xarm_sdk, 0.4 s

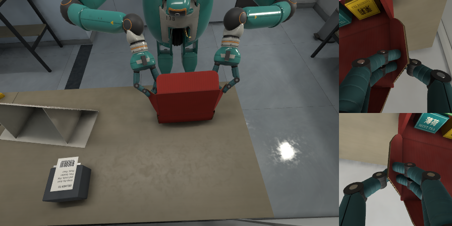R 588 -141 992, 65 16 -74, -32 94 -8, 0, tips 0 -11 143, 12 3 144, -12 7 145. L 589 125 992, 66 -16 -73, 34 93 10, 0, tips 0 14 142, 12 0 143, -12 -4 143. Base. Camera 981 -67 1491, -51 -1 -86, 4 100 -4
right.set_servo_cartesian([587.9, -141.0, 992.2, -174.0, 41.9, -157.0])
right.set_gripper_position(0)
right.move_thumb(0.0, -10.8, 143.2)
right.move_index(11.5, 2.6, 144.1)
right.move_middle(-11.5, 7.4, 144.8)
left.set_servo_cartesian([588.5, 124.6, 991.8, 172.1, 42.3, 154.7])
left.set_gripper_position(0)
left.move_thumb(0.0, 14.4, 142.5)
left.move_index(11.5, 0.4, 142.6)
left.move_middle(-11.5, -3.9, 143.4)
base.move(0.0, 0.0, 0.0)

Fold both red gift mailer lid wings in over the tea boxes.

right.set_servo_cartesian([587.7, -140.1, 992.2, -173.8, 41.9, -157.2])
right.move_thumb(0.0, 7.2, 134.3)
right.move_index(11.5, -12.4, 136.1)
right.move_middle(-11.5, -6.7, 138.7)
left.set_servo_cartesian([586.6, 121.5, 991.9, 173.8, 41.8, 157.3])
left.move_thumb(0.0, -1.2, 134.6)
left.move_index(11.5, 12.8, 137.0)
left.move_middle(-11.5, 8.6, 138.1)
base.move(0.1, -0.1, 0.0)
